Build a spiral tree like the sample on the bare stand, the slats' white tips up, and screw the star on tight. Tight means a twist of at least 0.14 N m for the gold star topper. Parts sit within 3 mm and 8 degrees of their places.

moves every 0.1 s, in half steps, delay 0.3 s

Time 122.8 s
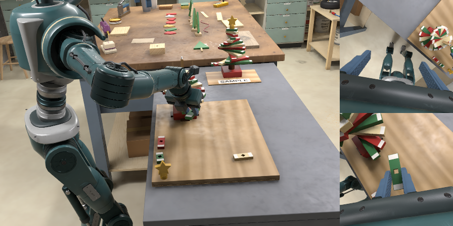C528 R511648530525582551590499456023e465581436 L468574620500600501545500411110e418551666

R501456545500538500500
R496456543500538500500e560504553
R492458540500538500500e562496557
R487456538500538500500e563498569
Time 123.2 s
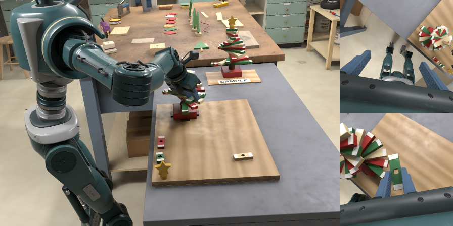C528 R513637542540582541572500431023e478584445 L468574620500600501545501411110e418551666

R480456536498536501500
R476456536498536501500
R473456535500538500500
R472454533499538498500
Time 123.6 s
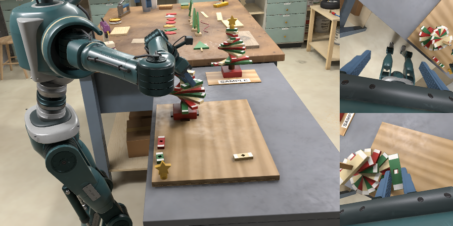C528 R510627550550582529550500414023e491584460 L468574620500600501545501411110e418551666

R470454534499538498500e546474607
R470454534500538500500e532454606
R470456532498536501500e520434598
R476464525498528501500e509438574
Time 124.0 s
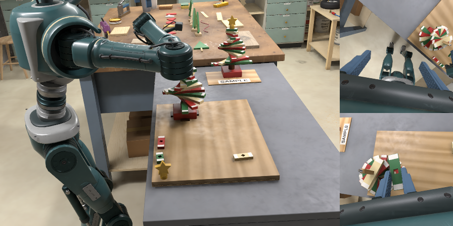C528 R504618557555582516528500404023e500582475 L468574620500600501545501411110e418551666

R483474518500520500500e500448548
R492488507e496470523
R497496503500504500500
R500500500
